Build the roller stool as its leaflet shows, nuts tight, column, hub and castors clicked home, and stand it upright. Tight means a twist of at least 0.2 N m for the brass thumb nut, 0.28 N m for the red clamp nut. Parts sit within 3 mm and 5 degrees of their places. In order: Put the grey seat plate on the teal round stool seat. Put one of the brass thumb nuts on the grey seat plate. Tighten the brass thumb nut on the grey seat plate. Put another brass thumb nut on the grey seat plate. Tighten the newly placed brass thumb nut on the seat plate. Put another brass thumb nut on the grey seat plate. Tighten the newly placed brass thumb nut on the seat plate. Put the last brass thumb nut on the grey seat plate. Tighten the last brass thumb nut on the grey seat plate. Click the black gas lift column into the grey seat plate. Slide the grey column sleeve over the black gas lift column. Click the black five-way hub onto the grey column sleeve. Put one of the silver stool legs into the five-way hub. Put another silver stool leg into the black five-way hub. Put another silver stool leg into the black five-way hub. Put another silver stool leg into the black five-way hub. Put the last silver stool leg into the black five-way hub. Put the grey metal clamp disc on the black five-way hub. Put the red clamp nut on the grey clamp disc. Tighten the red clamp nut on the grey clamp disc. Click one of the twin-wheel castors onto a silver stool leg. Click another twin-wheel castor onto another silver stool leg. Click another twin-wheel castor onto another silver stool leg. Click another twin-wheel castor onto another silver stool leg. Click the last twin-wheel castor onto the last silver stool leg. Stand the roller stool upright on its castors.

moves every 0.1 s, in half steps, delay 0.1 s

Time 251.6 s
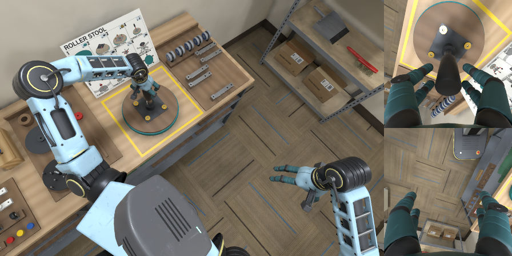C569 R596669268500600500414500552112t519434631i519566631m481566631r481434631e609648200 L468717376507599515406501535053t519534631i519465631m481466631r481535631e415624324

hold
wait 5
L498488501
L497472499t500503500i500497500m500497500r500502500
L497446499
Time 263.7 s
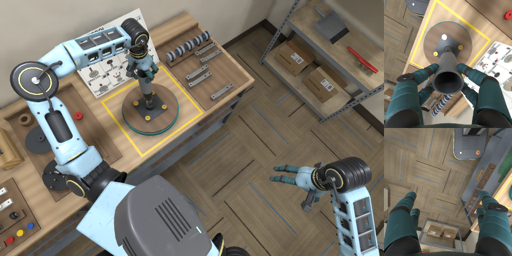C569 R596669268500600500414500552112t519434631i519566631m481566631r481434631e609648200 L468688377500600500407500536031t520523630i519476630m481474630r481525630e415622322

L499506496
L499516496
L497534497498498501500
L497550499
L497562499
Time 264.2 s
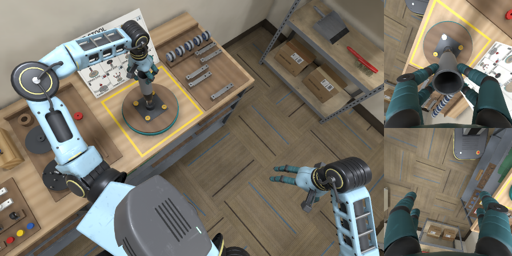C569 R596669268500600500414500552112t519434631i519566631m481566631r481434631e609648200 L468691377500600500407500536030t520523630i519477630m481475630r481525630e415622323

L497570497
L499572496
L499572496
L499572496
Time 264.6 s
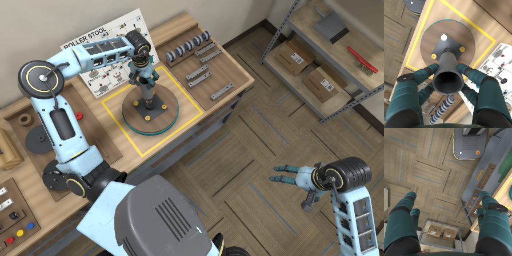C569 R596669268500600500414500552112t519434631i519566631m481566631r481434631e609648200 L468704377500600499406500535030t520523630i519477630m481475630r481525630e416626326

L497572497e508528520
L497568497
L497562497i501528488m501532486r501469486
L497548497
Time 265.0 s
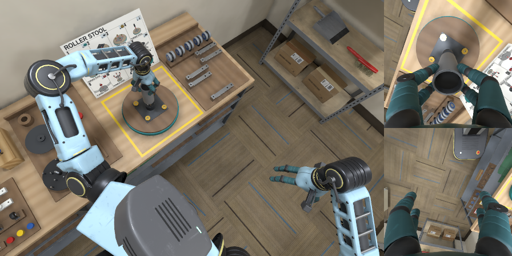C569 R596669268500600500414500552112t519434631i519566631m481566631r481434631e609648200 L468716377500600499406500535030t520523630i519477630m481475630r481525630e418630329

L497536497
L499524498
L499516498
L499510498
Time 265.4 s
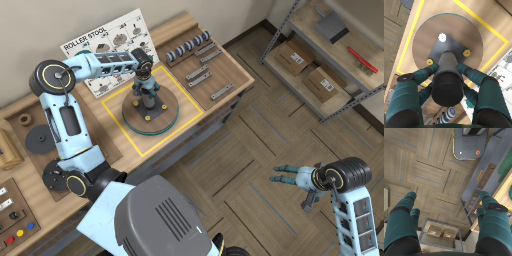C569 R596669268500600500414500552112t519434631i519566631m481566631r481434631e609648200 L468722376500600499406500535030t520523629i519477630m481475630r481525630e419631330

Lt499489497i501520493m501524491r501477491
Lt499490498i501518494m501523492r501478492
L497502499t499488497i501522492m501527490r501475490
Li501520493m501525491r501476491
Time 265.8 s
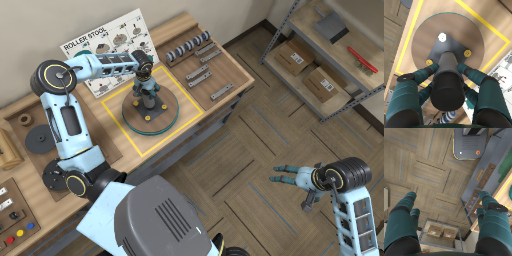C569 R596669268500600500414500552112t519434631i519566631m481566631r481434631e609648200 L468723376500600500406500535031t520524630i519477630m481475630r481525630e419631330

Lt498486496i501523492m501528489r501472489
Lt498484495i501526490m501531487r501469487
Lt498483494i501528488m501532485r501468485
Lt499491498i501515496m501517495r501483495
Lt501500500i500499500m500499500r500501500
Lt500502500i500498500m500498500r500502500
Lt500504500i500496500m500496500r500504500
Lt499511500i500489500m500490500r500510500
Lt499515500i500485500m500487500r500514500
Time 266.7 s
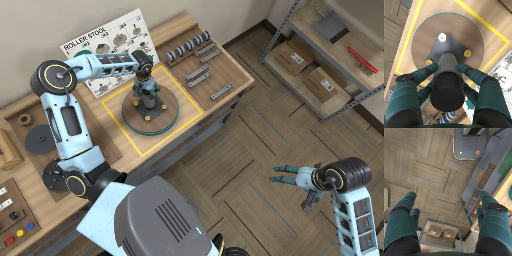C569 R596669268500600500414500552112t519434631i519566631m481566631r481434631e609648200 L468723376500600499406500535037t520527630i519473631m481471630r481528630e419632330

Lt499511500i500489500m500491500r500510500
Lt499505500i500495500m500496500r500504500
Lt499500501
hold
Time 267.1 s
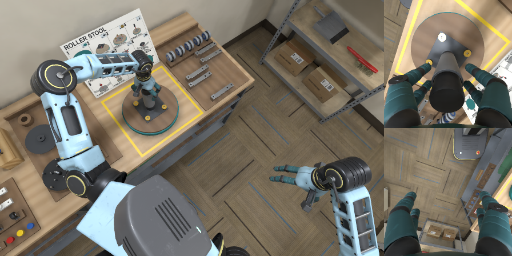C569 R596669268500600500414500552112t519434631i519566631m481566631r481434631e609648200 L468723377500600499406500535061t519539630i519461631m481461631r481539630e419632330

hold
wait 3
L499490496
L499476496
L499454498
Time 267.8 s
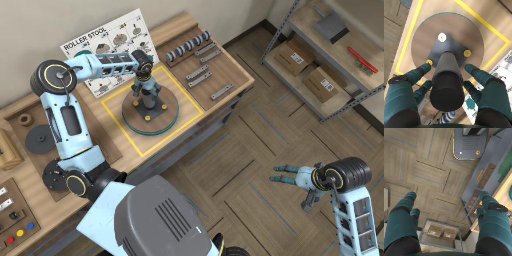C569 R596669268500600500414500552112t519434631i519566631m481566631r481434631e609648200 L468722376500600499406500535060t518538631i519461631m481461631r481539631e419631330

L499432498t500494500i500506500m500507500r500493500
L499410498t500488500i500512500m500513500r500487500
L495396498500502500500t500488500i500512500
L477392503500504500500t500488500i500512500m500512500r500488500
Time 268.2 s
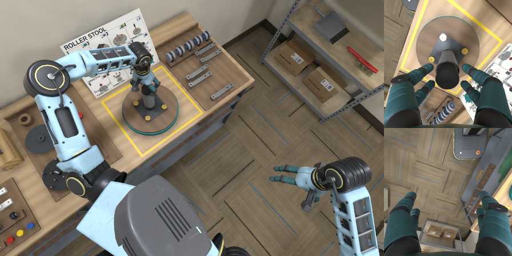C569 R596669268500600500414500552112t519434631i519566631m481566631r481434631e609648200 L468708377500600500406500535042t518528631i519470631m481471631r481529631e416627326

L453398506500506500500t500497500i500505500m500504500r500496500e461488472
L413426513500506500500t500490497i500515496m500515496r500485496e440508472
L383460518498506501500t500497500i500503500m500503500r500497500e429526472
L391498517t500490498i500513497m500513497r500487497
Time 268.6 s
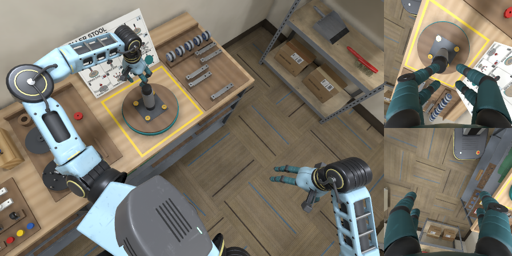C569 R596669268500600500414500552112t519434631i519566631m481566631r481434631e609648200 L457695378501600500408501538021t518519630i519482629m481482629r481518629e407627321

L421524512499504503500t500502501i500497502m500497502r500503502
L457524506
hold
hold
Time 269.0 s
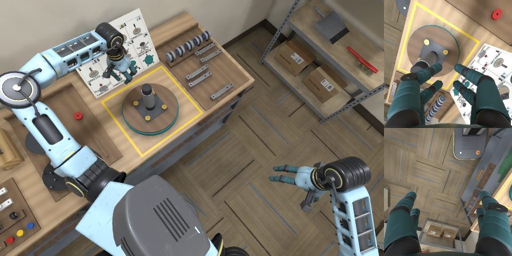C569 R596669268500600500414500552112t519434631i519566631m481566631r481434631e609648200 L447698380500600499408501540023t518520631i519481631m481481631r481519631e402630319

hold
L499500496
hold
L499500498 B501499502
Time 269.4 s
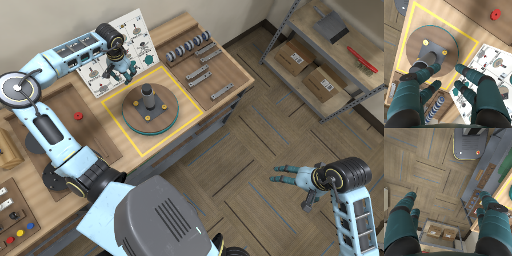C569 R596669268500600500414500552112t519434631i519566631m481566631r481434631e609648200 L446698380500600500408500540025t518521631i519479631m481479631r481521631e401630319

B502495510
B504490520
B507485531
B510480541
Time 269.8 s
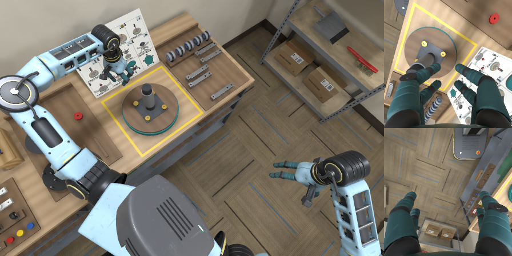C569 R597669274500600500412500547112t519434631i519566631m481566631r481434631e614648207 L441698377500600499406500535025t518521631i519479631m481479631r481521631e401630314

B512476550
B514473557
B516469564
B518467570
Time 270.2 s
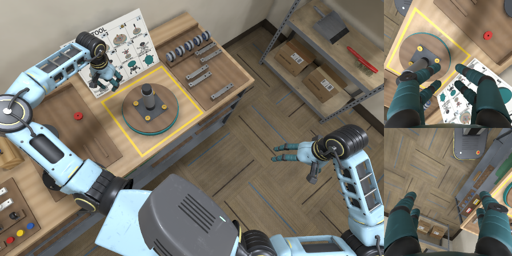C569 R601669293500600500405500531112t519434631i519566631m481566631r481434631e629648230 L430698368500600499402500518025t518521631i519479631m481479631r481521631e400630298

B519465575
B519464577
B519463578
B520463578
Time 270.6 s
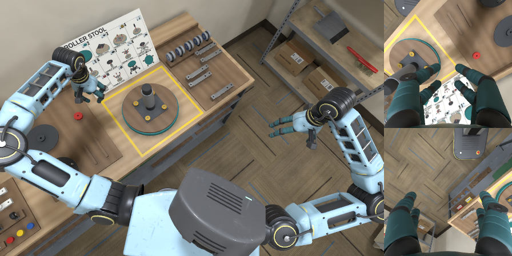C569 R601669315500600500401500511112t519434631i519566631m481566631r481434631e639648255 L418698354500600499400500498025t518521631i519479631m481479631r481521631e402630283

B520464576
B518466573
B517468568
B515470562
